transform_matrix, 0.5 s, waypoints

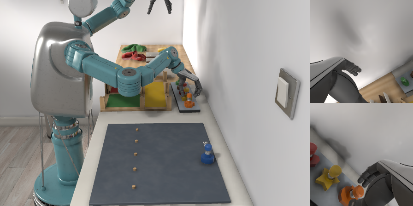R 606 -311 78, -1 -2 -100, 98 -20 -1, 42, tips 15 18 124, 21 75 125, 4 75 125. L 562 81 413, 0 0 -100, -100 0 0, 96, tips 15 12 123, 21 -106 124, 4 -106 125. Base. Camera 103 -1614 652, 23 88 -41, 97 -25 0
right matrix: 0.200 0.980 -0.011 0.606 0.980 -0.200 -0.023 -0.311 -0.025 -0.006 -1.000 0.078; gripper: 0.042; thumb: 0.015 0.018 0.124; index: 0.021 0.075 0.125; middle: 0.004 0.075 0.125
left matrix: 0.000 -1.000 0.000 0.562 -1.000 0.000 0.000 0.081 0.000 0.000 -1.000 0.413; gripper: 0.096; thumb: 0.015 0.012 0.123; index: 0.021 -0.106 0.124; middle: 0.004 -0.106 0.125
base: 0.000 0.000 0.000

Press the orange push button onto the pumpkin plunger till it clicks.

right matrix: 0.199 0.980 -0.010 0.607 0.980 -0.199 -0.023 -0.311 -0.025 -0.006 -1.000 0.111; index: 0.021 0.076 0.125
